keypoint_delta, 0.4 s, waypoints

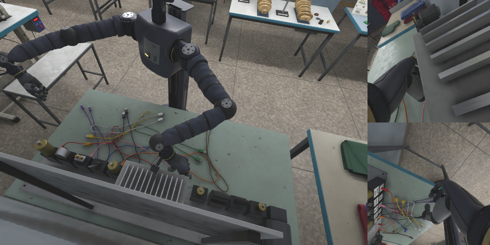R -681 709 621, 84 34 -41, -31 94 15, 10, tips 18 29 107, 18 65 108, 6 43 74, -10 41 66, -22 40 59. L 21 806 248, -5 97 -22, -98 0 22, 9, tips 18 -30 107, 18 -64 108, 6 -43 74, -10 -40 66, -21 -39 60. Base. Camera 862, 4 82 57, 100 -5 0

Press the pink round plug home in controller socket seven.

R500500500501496499499504501t500500499i500501500m500500500r500500500l500500500 L477499504t500500500i500501500m500500500r500500500l500499499 B500500500
